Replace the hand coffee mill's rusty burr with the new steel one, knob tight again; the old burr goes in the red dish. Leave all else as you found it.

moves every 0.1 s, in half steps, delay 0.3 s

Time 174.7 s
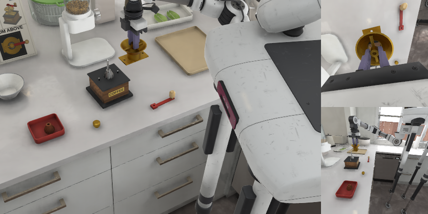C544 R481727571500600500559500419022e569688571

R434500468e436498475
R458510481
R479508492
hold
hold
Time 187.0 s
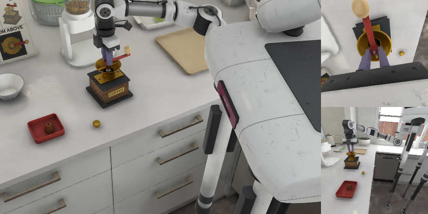C544 R458740560500600500559500419021e548693567

hold
hold
hold
hold
R501480502
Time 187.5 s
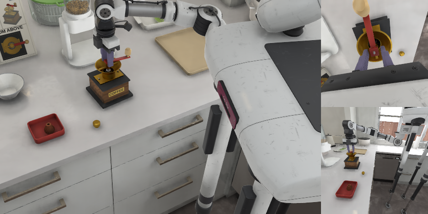C544 R458740560500600500559500419033e548694567

R501460498500498500509
R495450474500488500500e491470487
R491458445500476500500e482472484
R484484418500464500500e477486485
R480512405500456500500
R480540403500452500500
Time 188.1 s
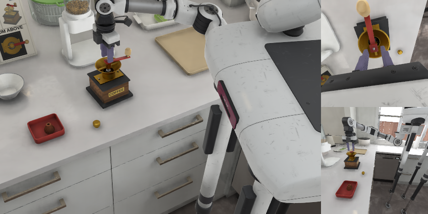C544 R458733557500600500563500422039e546689565

R485556410500452500500
R490570420500452500500e471534494
R492576427500452500500e474536495
R494578434500452500500e473536492
R493578440500452500500
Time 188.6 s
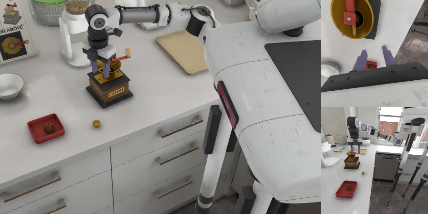C544 R454738536500600500586500449042e540693562

R492580441500454500500
R493582446498458499500
R495568461498470499500e483536493
R499550481500484500500e489520495
R500526492
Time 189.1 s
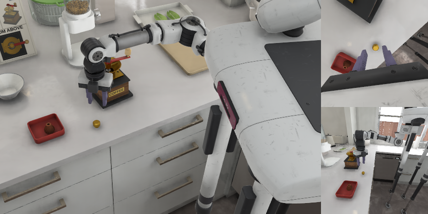C544 R452758519500600501599500489042e533703560

R501510496500498500500
hold
hold
R498516501
R496532501
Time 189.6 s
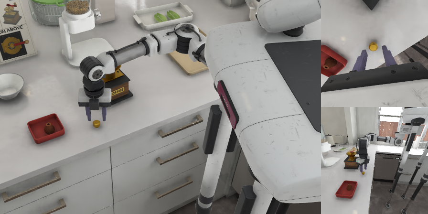C544 R452769514501600500600499504042e530708559

R496542501
R498538501
R500526500
R500510500
hold
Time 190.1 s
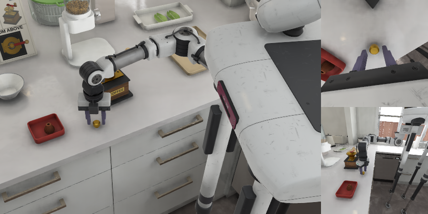C544 R451775514501600500600499504042e529711559

hold
R499500502500500500460
R500500500500500500460
R500500500500500500460
hold
R500500500500500500464
hold
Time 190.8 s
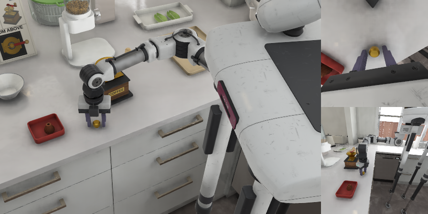C544 R451778514501600500600499504042e529713559

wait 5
R499480502e502482501
R499458504500498500500
R500428513499488502500
R503410524500474500500
R509404542500458500500e522454511
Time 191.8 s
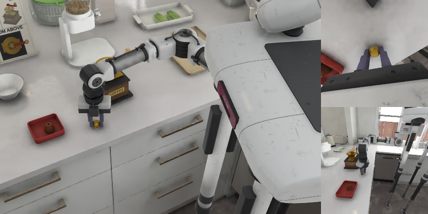C544 R451777514501600500600499504027e529712559

R512406553500448500500e526452512
R514410560500442500500e530458513
R513412562500440500500e526464510
R511414568500438500500
R512418572500438500500
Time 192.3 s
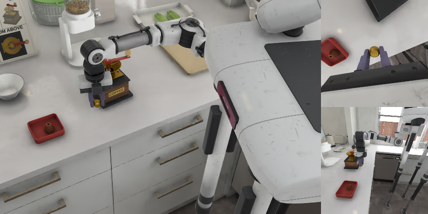C544 R452755522500600500595500530027e534702561

R514434579500438500500
R518452587500440500500e530486513
R519472593500440500500e532492513
R517488592502444501500e530498513
R512504572502458501500
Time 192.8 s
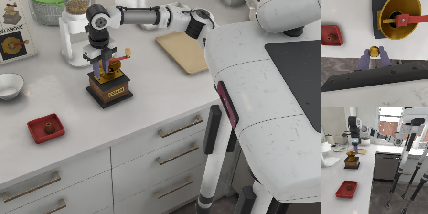C544 R456734539500600500566500575027e541695564

R507512548502474501500
R502512521501486498500
hold
hold
hold
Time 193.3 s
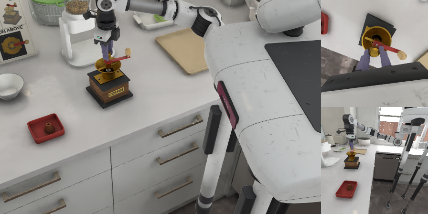C544 R459732559500600500530500595027e547695567

R500500500
R499504502
R498508501
R498510501
R498510499
R500512500
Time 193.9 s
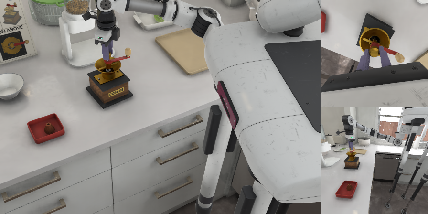C544 R459733560500600500528500596027e546696567

R500512500
R499506498499500502500
hold
hold
R500500500500500500500
